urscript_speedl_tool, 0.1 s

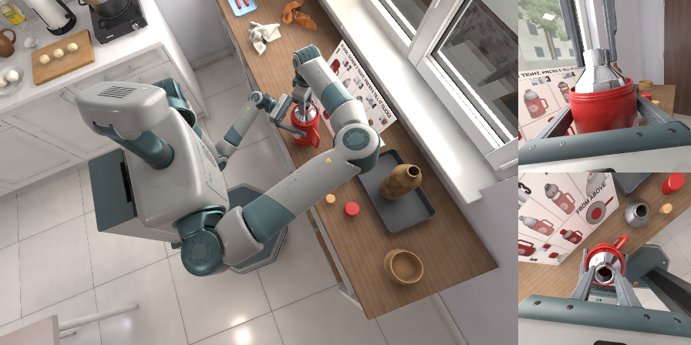R 48 915 575, 0 100 0, -49 0 -87, 44. L 70 1007 562, 87 0 -49, -49 0 -87, 118. Base. Camera 1174, -14 94 32, 99 15 0

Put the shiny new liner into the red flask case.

speedl(in_tool([-0.003, -0.001, 0.003, 0.00, 0.00, 0.00]), a=5) # right
rq_move(188) # right
speedl(in_tool([0.000, 0.000, 0.000, 0.00, 0.00, 0.00]), a=5) # left
rq_move(40) # left
set_base([0.000, 0.000, 0.00])
